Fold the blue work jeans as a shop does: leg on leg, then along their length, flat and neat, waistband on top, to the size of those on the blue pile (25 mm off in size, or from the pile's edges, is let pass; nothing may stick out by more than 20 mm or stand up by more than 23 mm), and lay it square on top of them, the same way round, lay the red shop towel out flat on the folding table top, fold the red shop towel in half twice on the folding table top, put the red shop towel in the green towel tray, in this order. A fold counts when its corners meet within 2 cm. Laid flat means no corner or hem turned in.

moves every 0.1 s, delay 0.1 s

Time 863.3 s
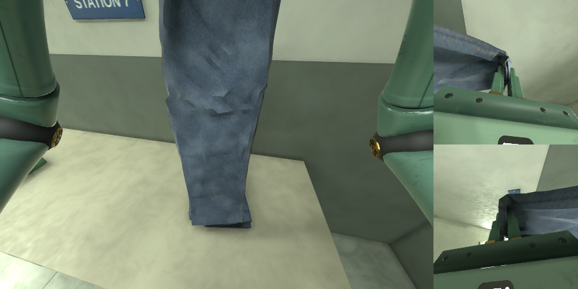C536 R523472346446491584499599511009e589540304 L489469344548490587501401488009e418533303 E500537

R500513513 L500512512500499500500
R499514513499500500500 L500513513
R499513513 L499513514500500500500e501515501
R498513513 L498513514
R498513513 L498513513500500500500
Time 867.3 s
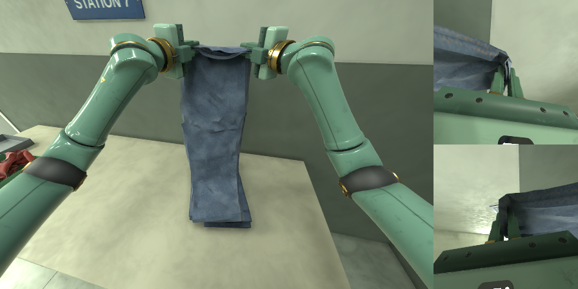C536 R520508382446495584500600506009e584564302 L487504380548493588501400492009e417558301 E500537

hold
hold
hold
hold
hold
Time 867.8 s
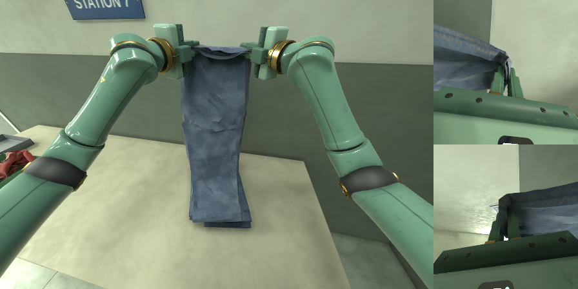C536 R520508382446495584500600506009e584564302 L487504381548493588501400492009e417558301 E500537

hold
hold
hold
hold
hold
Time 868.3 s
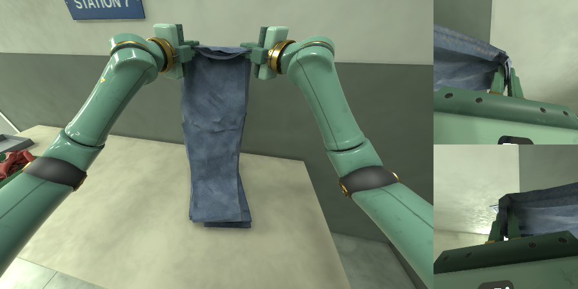C536 R520508382446495584500600506009e584564302 L487504380548493588501400492009e417558301 E500537

hold
R500504505500500500500 L500504505500500500500
R499510511 L499510510
R499514513499500500500 L499514512
R499514513 L500515512500500499500
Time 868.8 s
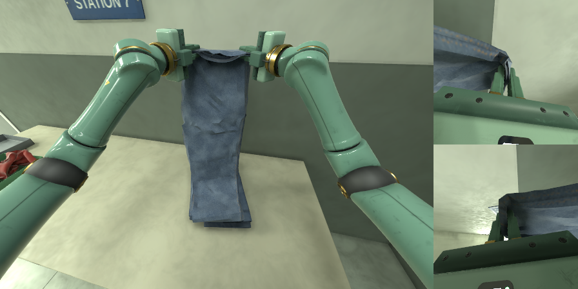C536 R520512386446495584500600506009e584565302 L487508384548494587501400492009e418560301 E500537

R499514512 L500514512
R500515512 L500514512500500500500
R500515511e495507499 L499514512
R500515511500500500500 L498515511
R499516511 L498515510500500500500
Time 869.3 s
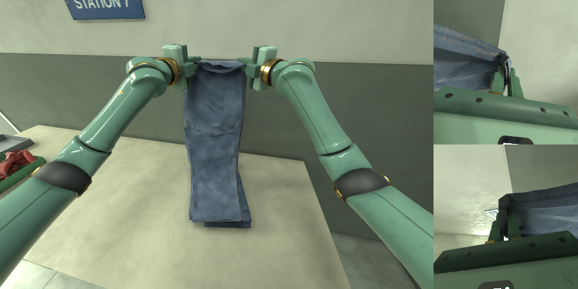C536 R520520393446496584500600505009e582568302 L486517391548494588501400493009e419563300 E500537

R498515510 L498514510
R498515510 L499514510
R499516510 L500515510
R500517509499500500500 L501516510500499500500
R500517508 L501516510
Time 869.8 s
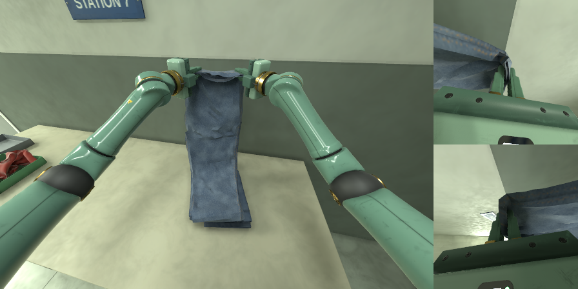C536 R519529399446496584500600504009e581569301 L486525397548495588501400494009e420565300 E500537

R500516508 L501516509500500500500
R499517509 L500517509
R499517509 L499517510500500499500
R499517508499500500500 L500517510499500499500
R500516508 L500517509
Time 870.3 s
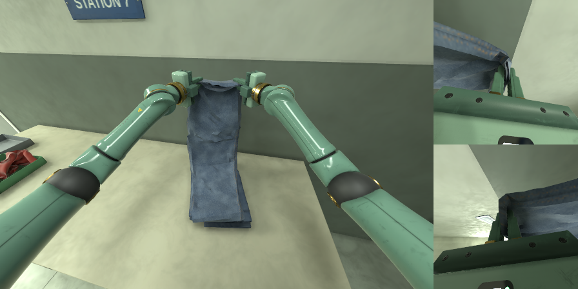C536 R519539404446497584500600503009e580570301 L486535403548496588500400495009e422567300 E500537

R500516508 L500518507
R500517507 L499518506
R499518506 L499518506
R500519505 L499517506
R500519504 L499517505
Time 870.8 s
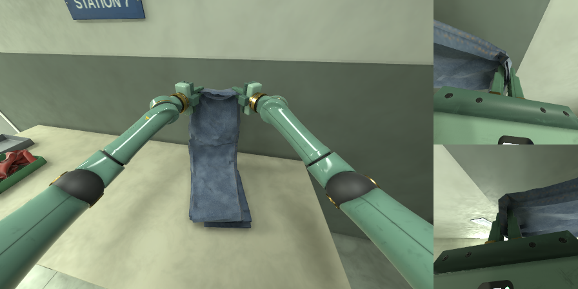C536 R518549409446497584500600503009e579571301 L486545407548496588500400495009e424570300 E500537

R501519504 L499517504
R500517504 L500517502500500500500
R500510502 L500511501
R500503498 L500503498
R500499490499500500500 L500498490500500500500
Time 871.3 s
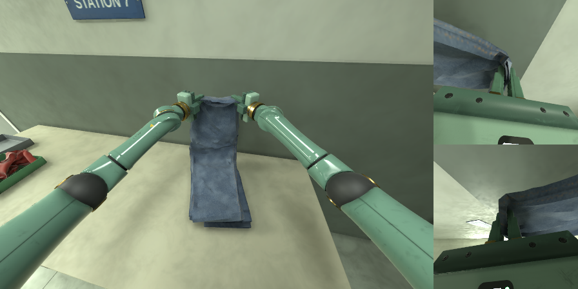C536 R518556410446497584500600503009e579571301 L486552409548496588500400495009e425572299 E500537

R500499482 L500498482499500500500
R501498479499500500500e501523488 L501498479e496518490
R502498479499500500500 L502498479
R502499479499500500500 L502500479499500500500
R502501478499500500500 L501501478
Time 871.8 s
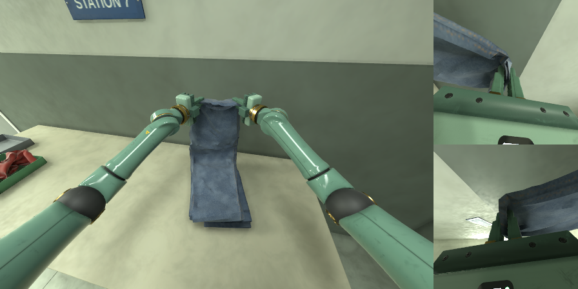C536 R519556401446500584500600501009e580582295 L486553399548498588501400497009e422580294 E500537

R501502477 L501502478
R501502479 L502503481500500500500
R500501487500500500500 L501501489
L501500496
hold
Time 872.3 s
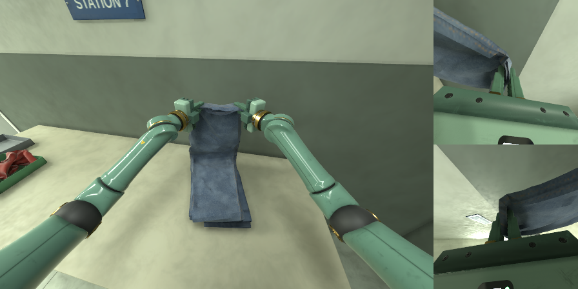C536 R520557393446500584500600500009e582588291 L487554392548499588501400498009e421585290 E500537

hold
hold
hold
L500498498
L501498498
